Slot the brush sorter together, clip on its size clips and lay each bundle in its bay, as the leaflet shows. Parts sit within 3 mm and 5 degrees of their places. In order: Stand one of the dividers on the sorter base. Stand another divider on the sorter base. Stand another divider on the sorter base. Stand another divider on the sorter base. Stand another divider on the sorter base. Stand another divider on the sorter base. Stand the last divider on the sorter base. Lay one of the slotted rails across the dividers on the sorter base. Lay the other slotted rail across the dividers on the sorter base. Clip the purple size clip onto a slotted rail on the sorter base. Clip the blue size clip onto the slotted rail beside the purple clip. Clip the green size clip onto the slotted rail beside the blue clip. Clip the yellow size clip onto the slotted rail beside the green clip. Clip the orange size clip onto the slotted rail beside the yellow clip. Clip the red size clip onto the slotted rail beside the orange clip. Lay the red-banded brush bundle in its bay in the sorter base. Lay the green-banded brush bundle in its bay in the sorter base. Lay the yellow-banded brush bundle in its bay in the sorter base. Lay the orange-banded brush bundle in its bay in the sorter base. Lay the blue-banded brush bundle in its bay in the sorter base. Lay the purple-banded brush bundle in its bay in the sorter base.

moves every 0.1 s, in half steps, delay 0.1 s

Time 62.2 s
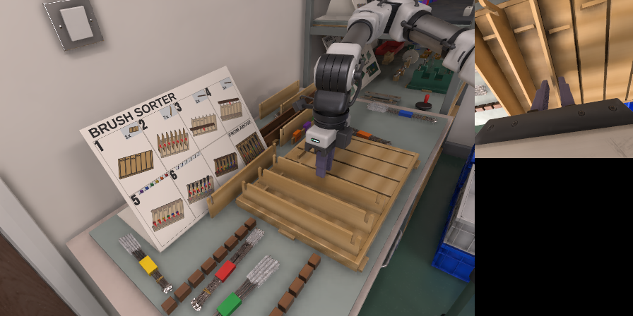C535 R541601377499600501566500575020e595534449

R474458510499528498500
R468474512499534498500
R464488513500536500500
R467498513500536500500
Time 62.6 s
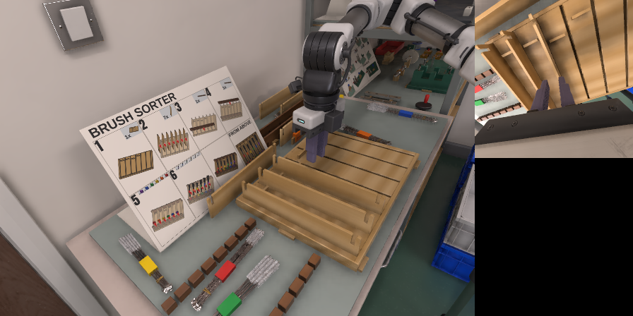C535 R535593379500600500582500557020e594529447

R467500513500536500500
R468500512500536500500
R471500512501536502500
R472500511501536502500
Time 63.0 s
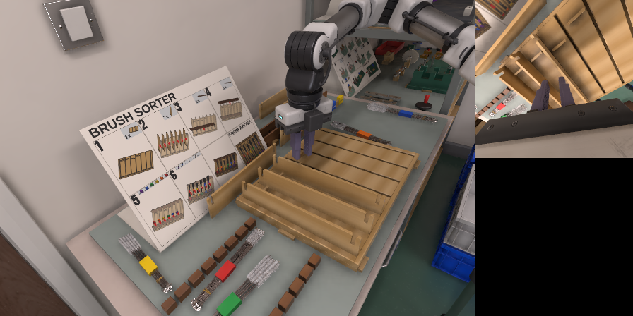C535 R529593382500600500593500536020e592528446

R472500511500536500500
R471502509500536500500
R471500509500536500500
R472498511498536501500
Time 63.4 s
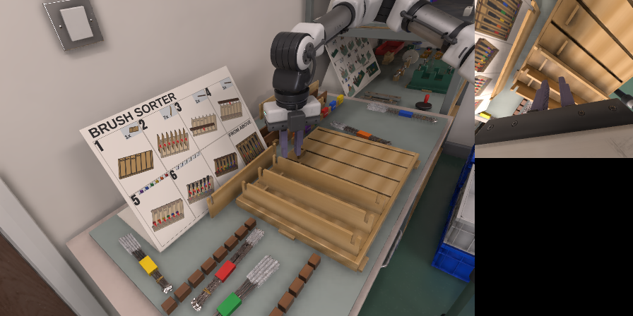C535 R522593384500600501600500506020e589526444

R472500511498536501500
R472500511500534500500e486510496
R472500511501534502500e483524499
R472500511501536502500
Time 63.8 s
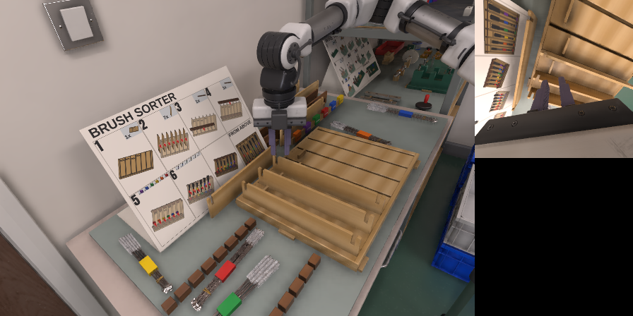C535 R516593386500600500598500480020e586528443

R471502512500536500500
R468500512500536500500
R467500513500536500500
R464500513500536500500
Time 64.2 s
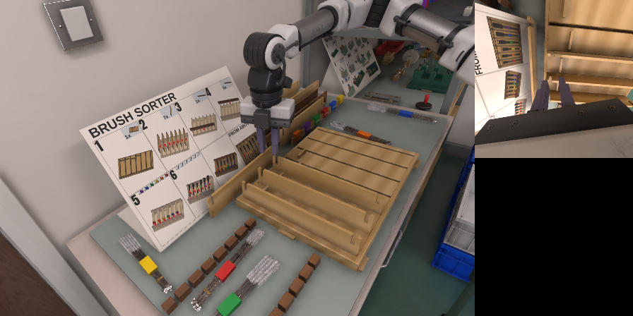C535 R510593389500600500591500458020e584528442

R462502515500534500500
R456510517500528500500
R454522517501522502500
R464534513501514502500
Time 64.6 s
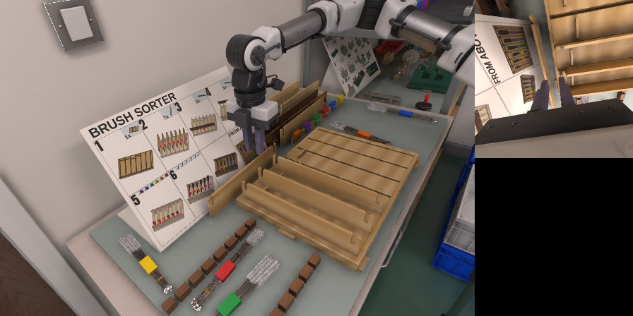C535 R501595392500600500578500438020e579528439

R478538508
R491534505
R497524503
R500512500
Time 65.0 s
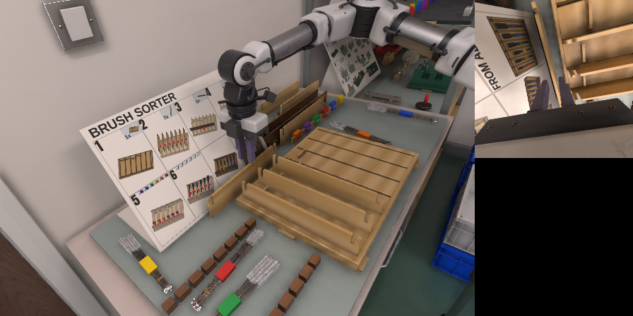C535 R497602394500600501576500435020e575532438

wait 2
R500500500
R500502500
R498508501
R498516501
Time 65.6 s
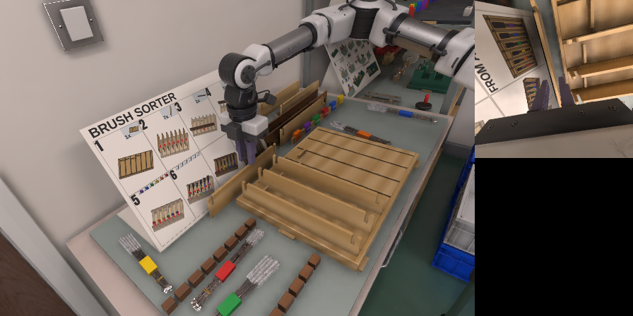C535 R497603394500600501576501435020e575533438

R498524501
R500528503
R501526502
R500524500
